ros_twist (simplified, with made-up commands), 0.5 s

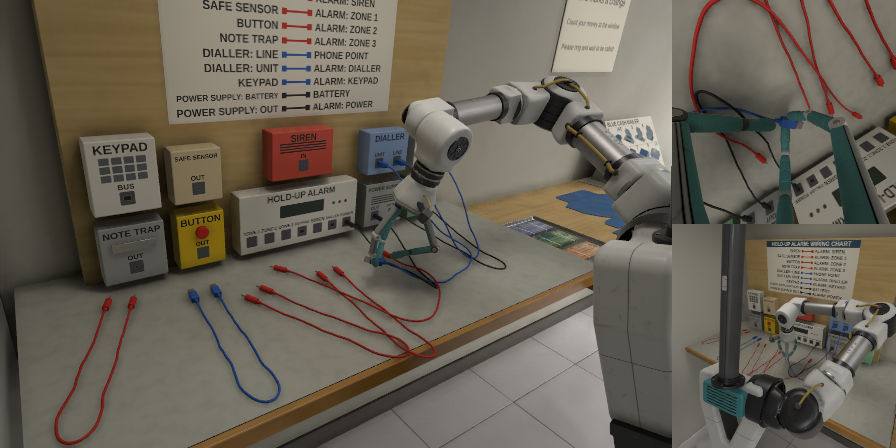R 543 48 53, 32 13 -94, 87 36 34, 17, tips 0 -19 167, 13 4 201, -10 8 201. Base. Camera -26 717 495, 67 -63 -39, -67 -74 5

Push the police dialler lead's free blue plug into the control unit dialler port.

twist: {linear: {x: 0.197, y: -0.058, z: 0.013}, angular: {x: 0.00, y: 0.01, z: -0.60}}
gripper: {position: 0.002}
thumb: {thumb_x: 0.000, thumb_y: 0.000, thumb_z: 0.000}
index: {index_x: 0.000, index_y: 0.000, index_z: 0.000}
middle: {middle_x: 0.000, middle_y: 0.000, middle_z: 0.000}
cmd_vel: {linear: {x: 0.000, y: 0.000}, angular: {z: 0.000}}
